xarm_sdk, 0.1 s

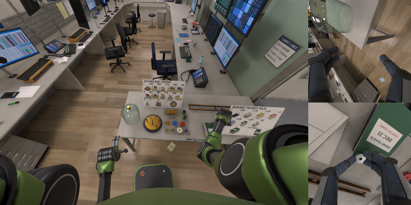R 450 -600 82, -2 4 -100, -45 89 5, 14, tips 0 -16 145, 12 16 145, -12 15 145. L 327 241 146, 70 7 -71, -71 -6 -70, 98, tips 0 58 145, 12 -57 146, -12 -57 147. Base. Camera 105 -8 959, 58 -5 -81, -9 -100 0
right.set_servo_cartesian([449.7, -600.4, 82.2, 177.3, 0.1, -153.2])
right.set_gripper_position(97)
right.move_thumb(0.0, -16.1, 144.6)
right.move_index(11.5, 15.5, 145.5)
right.move_middle(-11.5, 15.2, 145.4)
left.set_servo_cartesian([326.6, 241.3, 146.1, -135.6, 0.3, -84.8])
left.set_gripper_position(660)
left.move_thumb(0.0, 58.1, 145.4)
left.move_index(11.5, -57.0, 146.5)
left.move_middle(-11.5, -56.6, 146.7)
base.move(0.0, 0.0, 0.0)

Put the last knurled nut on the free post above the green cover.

right.set_servo_cartesian([448.1, -599.9, 81.1, 177.2, 0.1, -179.6])
right.set_gripper_position(3)
right.move_thumb(0.0, 5.4, 135.1)
right.move_index(11.5, -2.3, 138.0)
right.move_middle(-11.5, -3.0, 137.9)
left.set_servo_cartesian([326.5, 241.3, 146.1, -135.6, 0.2, -84.8])
left.set_gripper_position(665)
left.move_thumb(0.0, 58.6, 145.3)
left.move_index(11.5, -57.6, 146.4)
left.move_middle(-11.5, -56.6, 146.6)
base.move(0.0, -0.1, 0.0)
